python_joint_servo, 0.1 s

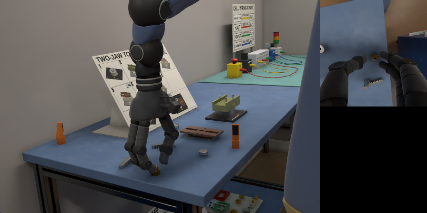R joints 108 1 -106 116 -68 10 103, 523 187 898, 0 0 -100, -20 98 0, 30, tips 0 -27 177, 15 25 178, -15 25 178. Torso joints 632. Camera -172 577 1233, 83 -50 -25, -53 -85 -7
arm.servo_j([1.892, 0.011, -1.846, 2.016, -1.194, 0.177, 1.793])
arm.gripper.move(0.030)
arm.move_thumb(0.000, -0.027, 0.177)
arm.move_index(0.015, 0.025, 0.178)
arm.move_middle(-0.015, 0.025, 0.178)
torso.move(0.632)

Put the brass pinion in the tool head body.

arm.servo_j([1.883, 0.010, -1.853, 2.016, -1.191, 0.166, 1.792])
arm.move_thumb(0.000, -0.027, 0.176)
